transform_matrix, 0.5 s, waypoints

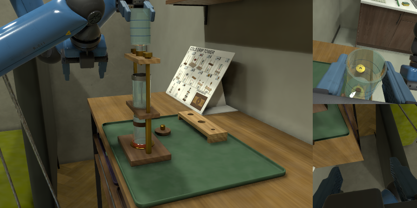R 270 -54 254, -1 69 -72, -100 -1 0, 80. L 425 -71 404, 0 -91 -42, -100 0 0, 56. Base. Camera 213 -787 378, 32 90 -29, 94 -34 0
right matrix: 0.005 -1.000 -0.006 0.270 -0.721 -0.007 0.692 -0.054 -0.692 0.001 -0.721 0.254; gripper: 0.080
left matrix: -0.005 -1.000 -0.002 0.425 -0.420 0.004 -0.907 -0.071 0.907 -0.004 -0.420 0.404; gripper: 0.056
base: 0.000 0.000 0.000

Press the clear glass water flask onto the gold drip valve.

right matrix: 0.002 -1.000 -0.004 0.271 -0.717 -0.004 0.697 -0.054 -0.697 0.002 -0.717 0.254
left matrix: -0.003 -1.000 -0.003 0.425 -0.423 0.005 -0.906 -0.072 0.906 -0.002 -0.423 0.409; gripper: 0.046
